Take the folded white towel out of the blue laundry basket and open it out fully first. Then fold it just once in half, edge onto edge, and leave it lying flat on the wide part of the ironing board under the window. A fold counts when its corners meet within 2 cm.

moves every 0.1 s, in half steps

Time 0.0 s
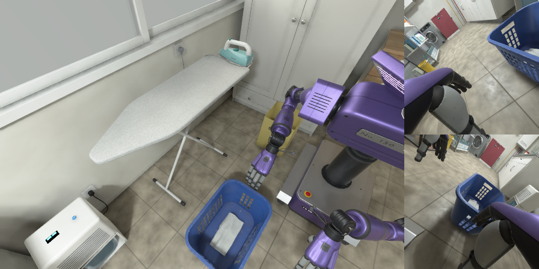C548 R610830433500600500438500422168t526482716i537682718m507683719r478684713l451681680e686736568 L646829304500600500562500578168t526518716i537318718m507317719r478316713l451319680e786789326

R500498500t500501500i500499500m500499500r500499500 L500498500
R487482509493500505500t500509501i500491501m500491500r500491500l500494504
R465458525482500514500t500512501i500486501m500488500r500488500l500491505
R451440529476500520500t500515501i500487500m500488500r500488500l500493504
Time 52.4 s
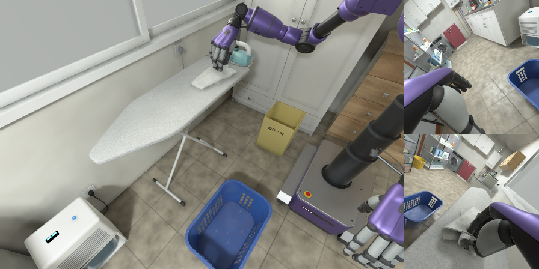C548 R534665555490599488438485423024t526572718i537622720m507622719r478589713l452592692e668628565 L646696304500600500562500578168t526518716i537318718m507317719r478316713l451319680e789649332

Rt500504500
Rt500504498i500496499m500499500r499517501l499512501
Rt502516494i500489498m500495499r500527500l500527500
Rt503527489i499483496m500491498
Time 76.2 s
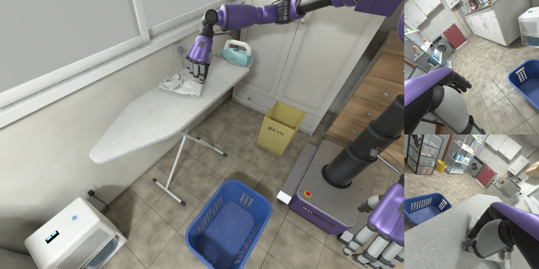C548 R500666518498600496460495408000t527566719i528596721m511576630r482570615l463568604e627593581 L646696304500600500562500578168t526518716i537318718m507317719r478316713l451319680e789650333

Rt501520493i503480493m500500496r500501497l500500497
Rt502533488i505468488m500499494r500500495l501501495
Rt503539485i507461484m500499494r500500495
Rm500500494r500500495l502501496
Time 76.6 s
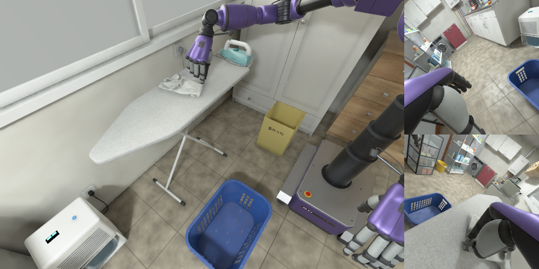C548 R500666518498600496460495409000t527567719i528594721m511576624r482570610l463569600e627593581 L646696304500600500562500578168t526518716i537318718m507317719r478316713l451319680e789650333

Rm500500494r500501495l501501496
Rm500500495r500501495l501501496
Rm500500495r500501495l500501496
Rm500500495r500501495l500501496
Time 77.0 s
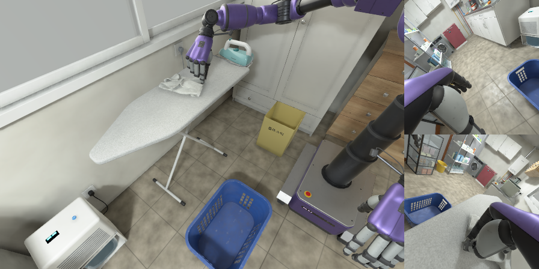C548 R500666518498600496460495409000t527567719i529594721m511576617r483571604l463571594e627593581 L646696304500600500562500578168t526518716i537318718m507317719r478316713l451319680e789650333

Rm500500495r500501495l500501496
Rm500501495r500501496l500501496
R510486505502502499500r499502497l500501497
R520468510503506497500m500502497l500501498
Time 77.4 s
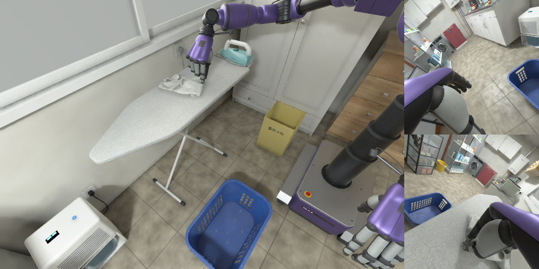C548 R501665519498600497459496409000t527567719i529594721m511577611r483573599l462572590e628593582 L646696304500600500562500578168t526518716i537318718m507317719r478316713l451319680e789650333

R527456512503508497500m500502498r499503498
R527454512504506499500
R527458512503506497500
R527458512503506495500
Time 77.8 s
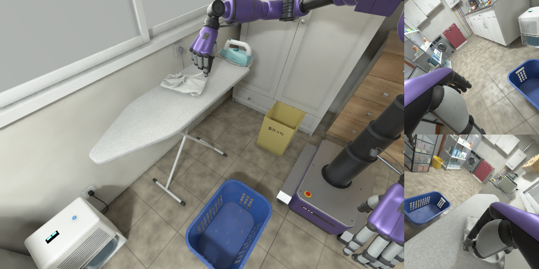C548 R506656522499600499453499412000t527567719i529594721m511579609r482575598l461573589e634590586 L646696304500600500562500578168t526518716i537318718m507317719r478316713l451319680e789649333

R519470509503504495500
R509484503
hold
hold
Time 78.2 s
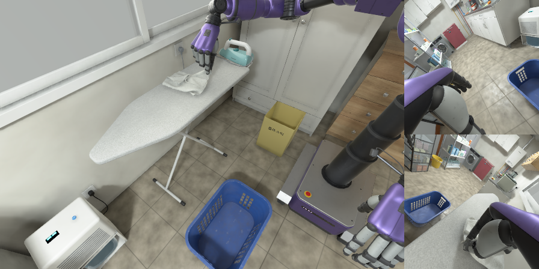C548 R508653522500600501452500412000t527567719i529594721m511579609r482575598l461573589e636589587 L646696304500600500562500578168t526518716i537318718m507317719r478316713l451319680e789650333

hold
hold
hold
hold
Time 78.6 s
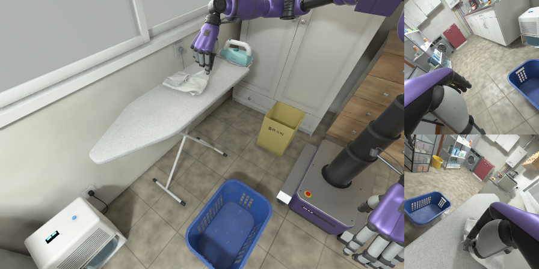C548 R508653522500600501452501412000t527567719i529594721m511579609r482575598l461573589e635589587 L646696304500600500562500578168t526518716i537318718m507317719r478316713l451319680e789650333

hold
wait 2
R500498500
hold
hold
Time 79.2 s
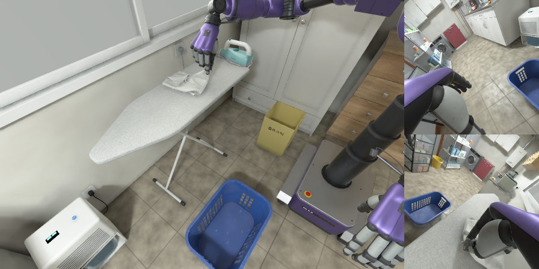C548 R508653522500600500452501412000t527567719i529594721m511579609r482575598l461573589e635589587 L646696304500600500562500578168t526518716i537318718m507317719r478316713l451319680e789650333

hold
hold
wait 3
R508496504500502500500e485488499
R533484519500508500500e517498507
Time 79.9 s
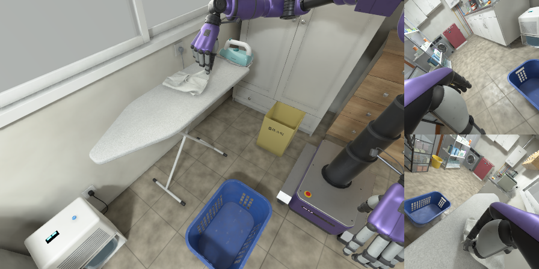C548 R509652523501600501451501413000t527567719i529594721m511579609r482575598l461573589e635588588 L646696304500600500562500578168t526519716i537318718m507317719r478316713l451319680e789649333

R561470535499512503500e551532501
R579464544498516501500e567542500
R579464544497516499500e564528503
R577476543499516496500e555534493
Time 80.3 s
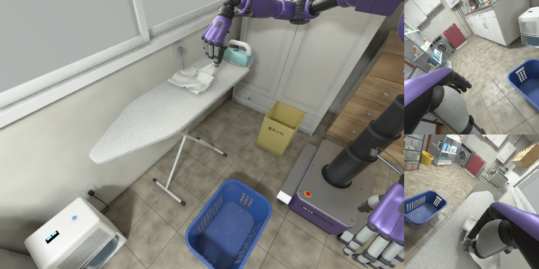C548 R524645532498600500441499420000t527567719i529594721m511579609r482575598l461573589e654596589 L646696304500600500562500578168t526518716i537318718m507317719r478316713l451319680e789649333

R575490543501516496500e552540486
R577510543500516494500e553530489
R576526541500516494500
R574538542500518494500
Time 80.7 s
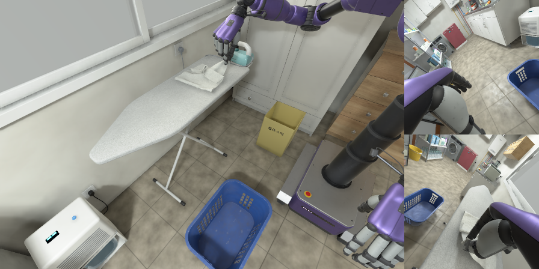C548 R540647540498600500430499428000t526567719i529594721m511579609r482575598l461573589e674605586 L646696304500600500562500578168t526519716i537318718m507317719r478316713l451319680e789649333

R570542541500518494500
R561544533499516496500
R548548525499514498500
R527548512501512496500
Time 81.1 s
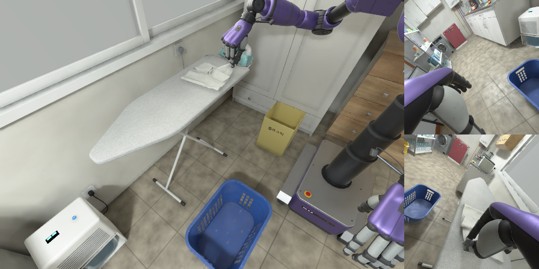C548 R551657546499600500422499438000t526567719i529594721m511579609r482575598l461573589e692609582 L646696304500600500562500578168t526518716i537318718m507317719r478316713l451319680e789649333

R509544503501508496500
R494536494501504497500
R484528490502502499500
R477518486
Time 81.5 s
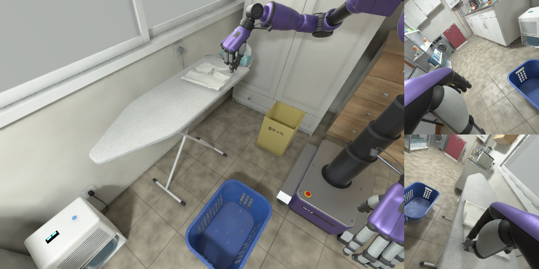C548 R550665545500600500419500441000t526567719i529594721m511579609r482575598l461573589e692612580 L646696304500600500562500578168t526519716i537318718m507317719r478316713l451319680e789649333

R474514485
R484506490
hold
R503498503
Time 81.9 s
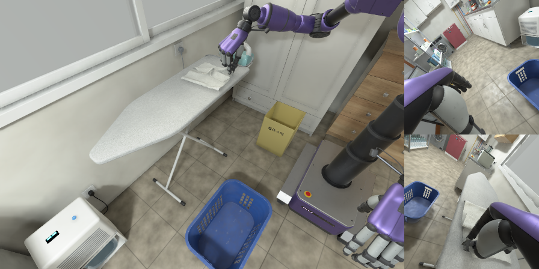C548 R547666543501600501420501441000t526567719i529594721m511579609r482575598l461573589e688613580 L646696304500600500562500578168t526518716i537318718m507317719r478316713l451319680e789649333

hold
hold
hold
R501500502
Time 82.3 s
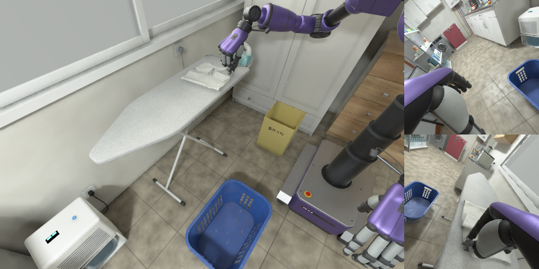C548 R546666543500600501420500441000t526567719i529594721m511579609r482575598l461573589e689613580 L646696304500600500562500578168t526518716i537318718m507317719r478316713l451319680e789649333

R501502502
hold
hold
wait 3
Rt504536486i506465485m500500501r500501500l500500501
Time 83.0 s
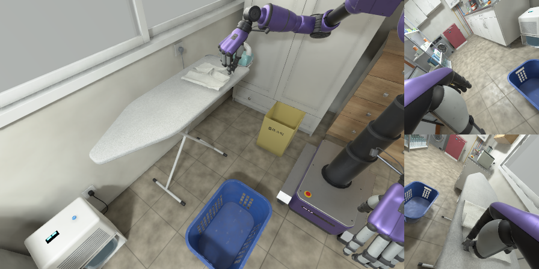C548 R546667543500600501420500441000t526567719i529594721m511579609r482575598l461573589e689613579 L646696304500600500562500578168t526518716i537318718m507317719r478316713l451319680e789649333

Rt502519493i502484493m500499503r500499503l501500504
Rt500494498i498511500m500498512r500497510l502495508
Rt500482499i497520500m500498517r500496515l502496512
Rt500479500i497523501
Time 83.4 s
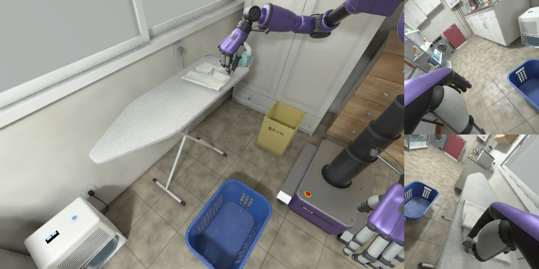C548 R546667543500600501420500441002t526562717i527602720m511577622r483571608l462569597e689613579 L646696304500600500562500578168t526518716i537318718m507317719r478316713l451319680e789649333

Rt500485501i498515499m499500508r500499508l501500506
Rt501496500l501500503
Rt500501500i500502498
Ri500501500
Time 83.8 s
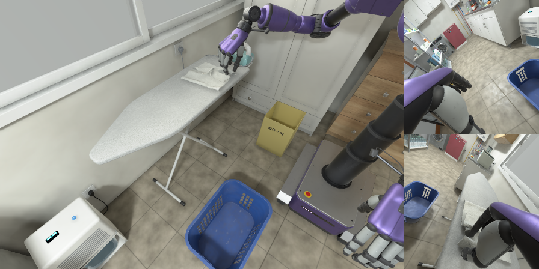C548 R546667543500600501420500441022t526548717i526616719m511577630r483570616l463568604e689613579 L646696304500600500562500578168t526518716i537318718m507317719r478316713l451319680e789649333

Rt500501500i500500501m500499500
Ri500499501
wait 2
R501468502
R499434503
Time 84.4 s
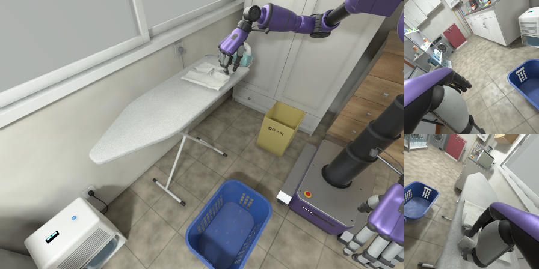C548 R546665543500600501419500441021t526549717i527616720m511576630r483570616l463568604e689613580 L646696304500600500562500578168t526518716i537318718m507317719r478316713l451319680e789650333

R485418507501500497500
R472426511503502495500
R455436518502502493500
R446438521504502492500
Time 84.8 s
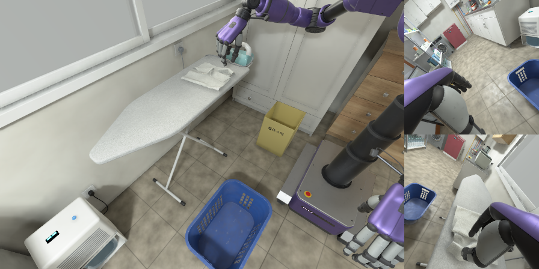C548 R541649545502600502419502442021t526549717i527616720m511576630r483570616l463568604e679606585 L646696304500600500562500578168t526518716i537318718m507317719r478316713l451319680e789649333

R436436524506504492500
R431438526506504492500m499500500
R424444530508504491500e370466501
R422448533508504493500e367478485
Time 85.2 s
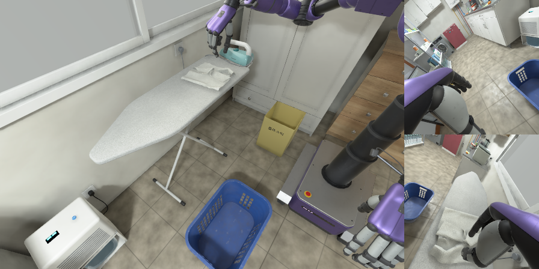C548 R527637551509599504418510444021t526549717i527615720m510576630r483570616l463568604e658598589 L646696304500600500562500578168t526518716i537318718m507317719r478316713l451319680e789649333

R422448533509504495500i501500500e379466488
R423450535509504495500m499500501e388444498
R422454537509504495500
R420460540508504498500m499500500
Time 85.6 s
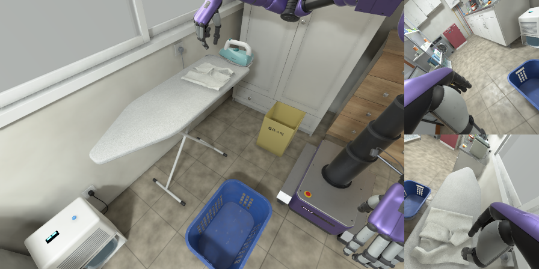C548 R510626558516598507418517446021t526549717i528615720m510576630r483570616l463568604e636589588 L646696304500600500562500578168t526519716i537318718m507317719r478316713l451319680e789649333

R419462542508504499500m499500500
R427464540508504499500i500500499m498500500
R453476525i501500499
Ri501500500m498500500
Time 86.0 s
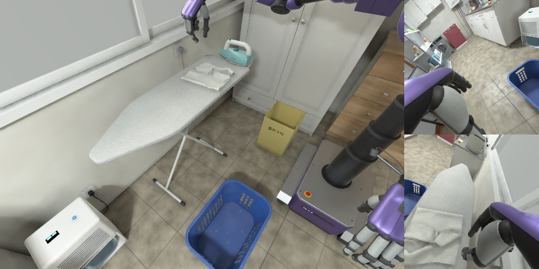C548 R496620565520598508417522448020t526549717i529614719m508576630r483570616l463568604e620578585 L646696304500600500562500578168t526518716i537318718m507317719r478316713l451319680e789649333

R502500506506502506500i501501500m498500500
Ri502501500
R504504499501498504500i502501500m498500500
R508526479497488505500
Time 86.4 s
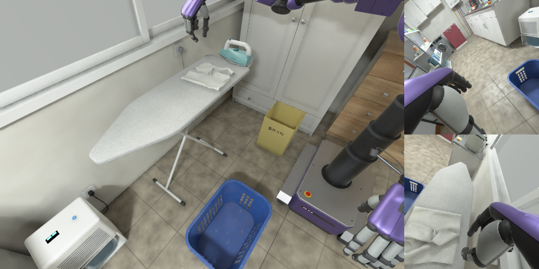C548 R496620565518598511417521449020t526549717i533614719m507576631r483570616l463568604e622579586 L646696304500600500562500578168t526518716i537318718m507317719r478316713l451319680e789649333

R514548458492476509500m498500500e508524493
R517560448491472511500i500501500
R517562448489472512500i501501500m498500499
R517562446487472511500
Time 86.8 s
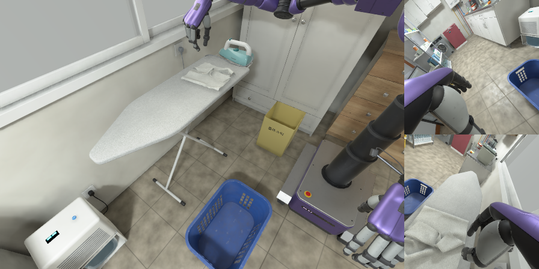C548 R498631555509599509427513433021t526549717i534614719m505576630r483570616l463568604e627587585 L646696304500600500562500578168t526519716i537318718m507317719r478316713l451319680e789649333

R517562448486470509500m498500500
R517562448486470509500i500501500m498500500
R516556451487474511500
R511536469490484507500i500500501m498500500
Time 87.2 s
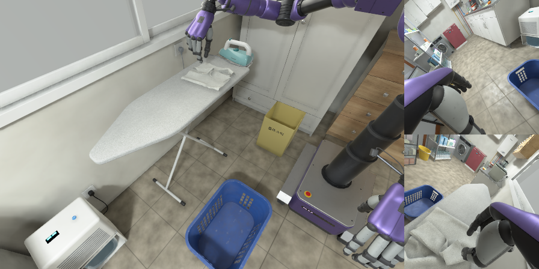C548 R500644543501600503443503418021t526549717i536615719m503576630r483570616l463568604e631596581 L646696304500600500562500578168t526518716i537318718m507317719r478316713l451319680e789649333

R505512490
hold
hold
R500524500497486499500i499499499
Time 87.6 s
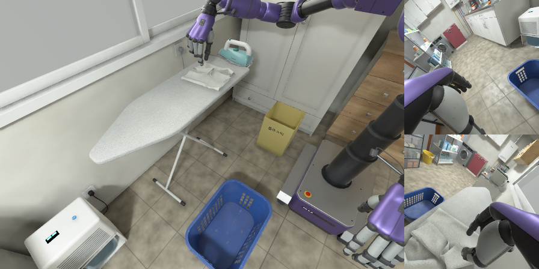C548 R501646542499600501445500417021t526549717i537616720m503576630r482570616l463568604e632597581 L646696304500600500562500578168t526518716i537318718m507317719r478316713l451319680e789649333

R501546496499472498500
R501558496499470498500
R499552498500474500500e453486485
R502542499500482500500
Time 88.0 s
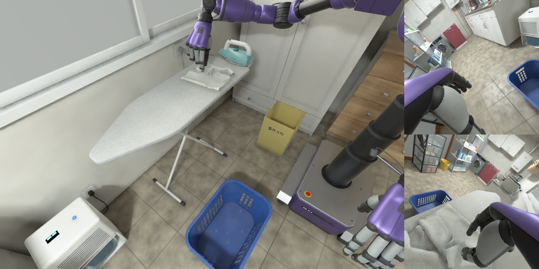C548 R500657541500600500463500407020t526549717i537615719m503576630r482570616l463568604e625596578 L646696304500600500562500578168t526518716i537318718m507317719r478316713l451319680e789649333

R502534499501490502500
R502532499501496502500
R503530501
R503516501
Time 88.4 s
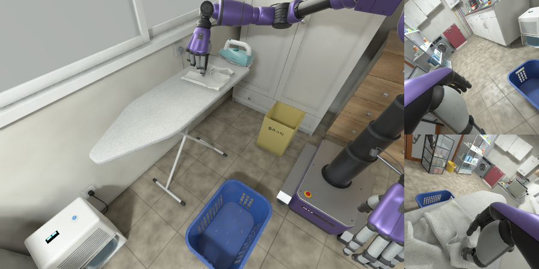C548 R500664540500600500469500405020t526549717i537615719m503576630r482570616l463568604e624597577 L646696304500600500562500578168t526518716i537318718m507317719r478316713l451319680e789649333

Ri497501500m501500500
Ri495504500m503500500
Ri494502500m504500500
R501500502i495501500
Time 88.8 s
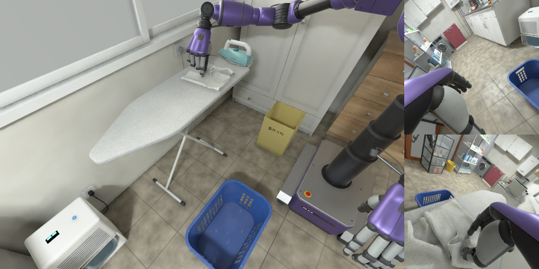C548 R500665540500600500468500405022t526549717i533618720m506575629r483570616l463568604e624598577 L646696304500600500562500578168t526518716i537318718m507317719r478316713l451319680e789649333

Ri496499500m502501501
Rt500504500i497498500m502501501
hold
Rt500504500i498496499m501501501
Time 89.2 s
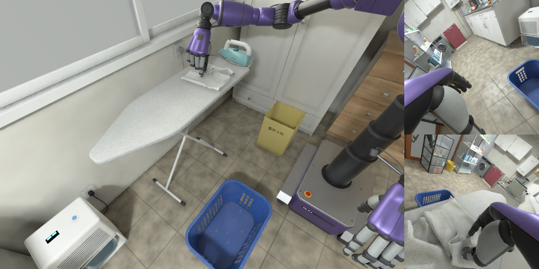C548 R500665540500600500468500405020t526551718i529619720m509576630r483570616l463568604e624598577 L646696304500600500562500578168t526518716i537318718m507317719r478316713l451319680e789649333

Rt500504500i498495499
Rm501501500
Rt500504500i499497500
Rt500504500i499497500
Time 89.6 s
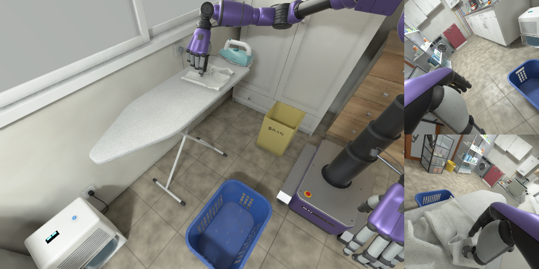C548 R500665541500600500468500405015t527555718i528615719m510576629r483570616l463568604e624597577 L646696304500600500562500578168t526518716i537318718m507317719r478316713l451319680e789649333

Rt500504500i499497500m501500501
Rt500504500i499496500
Rt500504500i500496500
Rt500504500i500496500
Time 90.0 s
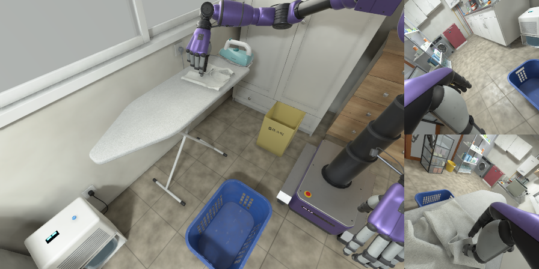C548 R500665541500600500468500405008t527559718i527611719m511576630r483570616l463568604e624597577 L646696304500600500562500578168t526518716i537318718m507317719r478316713l451319680e789649333

Rt500504500i500495500
Rt500505500i500495500
Rt499505500i500495500
Rt499505500i500495500
